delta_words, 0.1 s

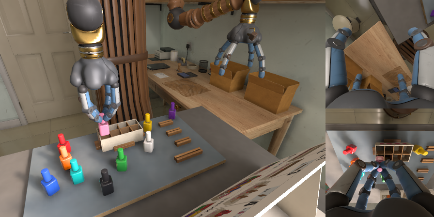R -183 299 485, -1 100 0, 95 1 -30, 11, tips 0 -15 179, 15 0 179, 0 15 179, -15 0 179. L 335 227 792, 0 100 -1, -79 -1 -61, 195, tips 0 110 179, 110 0 179, 0 -110 179, -110 0 179. Camera 445, 1 49 87, 100 -2 0

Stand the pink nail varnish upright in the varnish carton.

R down 3 close 11t500509495i484501491m500485491r514500492 L right 0
